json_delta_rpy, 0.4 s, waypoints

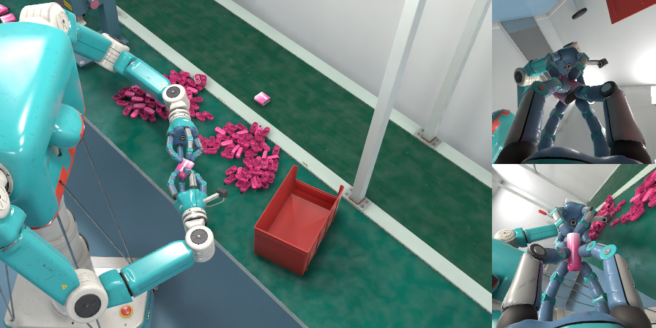R 397 22 158, -26 97 2, -31 -6 -95, 19, tips 0 -15 120, 17 0 122, 0 18 122, -17 0 122. L 400 64 167, 23 -97 -5, 92 23 -31, 16, tips 0 10 118, 17 0 122, 0 -18 122, -12 0 119. Camera 539 -938 1376, 1 64 -77, 100 2 3

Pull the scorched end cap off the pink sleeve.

{"right": {"position": {"x": -7.8, "y": -10.2, "z": -8.0}, "rotation": {"roll": -1.5, "pitch": 0.5, "yaw": 1.5}, "grip": 0.03, "thumb": {"thumb_x": 0.0, "thumb_y": 16.8, "thumb_z": -10.6}, "index": {"index_x": -27.3, "index_y": 0.0, "index_z": -19.4}, "middle": {"middle_x": 0.0, "middle_y": -28.2, "middle_z": -21.2}, "ring": {"ring_x": 28.9, "ring_y": 0.0, "ring_z": -21.1}}, "left": {"position": {"x": 9.7, "y": 12.2, "z": 4.0}, "rotation": {"roll": -0.1, "pitch": -0.2, "yaw": 1.4}, "grip": 0.00, "thumb": {"thumb_x": 0.0, "thumb_y": -18.3, "thumb_z": -11.7}, "index": {"index_x": -35.5, "index_y": 0.0, "index_z": -25.3}, "middle": {"middle_x": 0.0, "middle_y": 35.3, "middle_z": -24.9}, "ring": {"ring_x": 27.8, "ring_y": 0.0, "ring_z": -20.9}}}
